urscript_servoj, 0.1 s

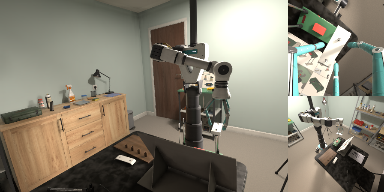R joints 92 -18 -109 93 90 -72 12, 364 290 954, 3 -1 -100, -15 99 -2, 75, tips 0 -44 199, 38 22 200, -38 22 199. Torso joints 470. Camera 1170 476 1307, -74 -64 -22, -64 76 -8
servoj([1.6129, -0.3101, -1.9007, 1.6301, 1.5631, -1.2495, 0.2154])
rq_move(146)
set_thumb([0.000, -0.044, 0.199])
set_index([0.038, 0.022, 0.200])
set_middle([-0.038, 0.022, 0.199])
set_torso([0.470])

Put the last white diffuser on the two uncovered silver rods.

servoj([1.6682, -0.2441, -1.8582, 1.7092, 1.5718, -1.2534, 0.2415])
rq_move(144)
set_thumb([0.000, -0.045, 0.199])
set_index([0.038, 0.023, 0.200])
set_middle([-0.039, 0.022, 0.199])
